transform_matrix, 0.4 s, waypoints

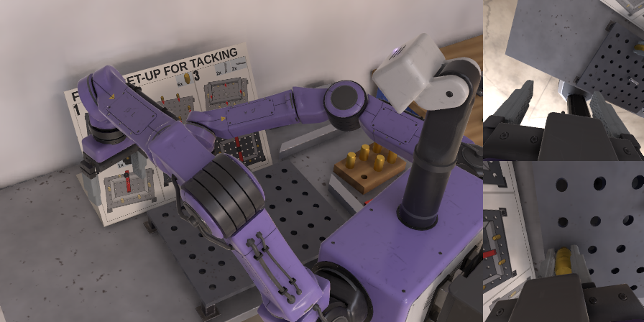R 610 -26 77, 0 0 -100, -99 13 0, 24. L 519 275 376, 0 0 -100, 0 -100 0, 94. Base. Camera -244 767 1226, 50 -55 -66, -72 -69 3
right matrix: -0.129 -0.992 -0.001 0.610 -0.992 0.129 -0.004 -0.026 0.004 0.000 -1.000 0.077; gripper: 0.024
left matrix: 1.000 0.000 0.001 0.519 0.000 -1.000 0.000 0.275 0.001 0.000 -1.000 0.376; gripper: 0.094
base: 0.000 0.000 0.000

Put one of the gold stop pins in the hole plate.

right matrix: -0.129 -0.992 0.001 0.610 -0.992 0.129 -0.004 -0.026 0.003 -0.002 -1.000 0.064; gripper: 0.000
left matrix: 1.000 0.000 0.001 0.518 0.000 -1.000 0.000 0.275 0.001 0.000 -1.000 0.376
